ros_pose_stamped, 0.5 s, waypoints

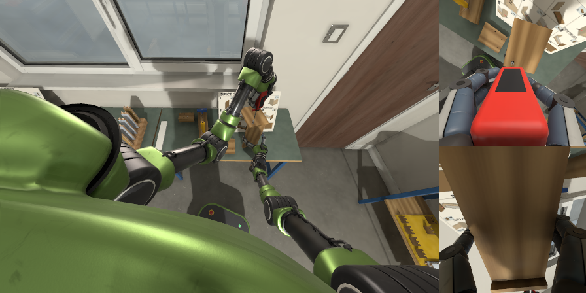R 662 35 131, 74 67 2, -67 74 0, 116, tips 0 -70 145, 12 64 147, -12 64 147. L 647 62 427, 0 3 -100, 78 -63 -1, 35, tips 0 25 144, 12 -28 146, -12 -26 146. Base. Camera 90 26 955, 43 19 -88, 40 -92 0
right_pose: {position: {x: 0.6625, y: 0.0353, z: 0.1308}, orientation: {x: -0.253, y: 0.654, z: 0.257, w: 0.665}}
right_gripper: {position: 0.1161}
right_thumb: {thumb_x: 0.0000, thumb_y: -0.0696, thumb_z: 0.1455}
right_index: {index_x: 0.0115, index_y: 0.0635, index_z: 0.1474}
right_middle: {middle_x: -0.0115, middle_y: 0.0637, middle_z: 0.1473}
left_pose: {position: {x: 0.6474, y: 0.0623, z: 0.4270}, orientation: {x: -0.902, y: -0.432, z: -0.006, w: 0.011}}
left_gripper: {position: 0.0350}
left_thumb: {thumb_x: 0.0000, thumb_y: 0.0251, thumb_z: 0.1440}
left_index: {index_x: 0.0115, index_y: -0.0281, index_z: 0.1462}
left_middle: {middle_x: -0.0115, middle_y: -0.0260, middle_z: 0.1460}
base: {forward: 0.0000, left: 0.0000, turn_left: 0.000}

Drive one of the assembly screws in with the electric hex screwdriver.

right_pose: {position: {x: 0.6637, y: 0.0353, z: 0.1300}, orientation: {x: -0.254, y: 0.654, z: 0.260, w: 0.664}}
right_gripper: {position: 0.1010}
right_thumb: {thumb_x: 0.0000, thumb_y: -0.0309, thumb_z: 0.1499}
right_index: {index_x: 0.0115, index_y: 0.0217, index_z: 0.1479}
right_middle: {middle_x: -0.0115, middle_y: 0.0218, middle_z: 0.1479}
left_pose: {position: {x: 0.6472, y: 0.0628, z: 0.4133}, orientation: {x: -0.906, y: -0.423, z: -0.003, w: 0.014}}
left_gripper: {position: 0.0205}
left_thumb: {thumb_x: 0.0000, thumb_y: -0.0125, thumb_z: 0.1244}
left_index: {index_x: 0.0115, index_y: 0.0056, index_z: 0.1332}
left_middle: {middle_x: -0.0115, middle_y: 0.0061, middle_z: 0.1338}
base: {forward: -0.0001, left: -0.0001, turn_left: 0.000}
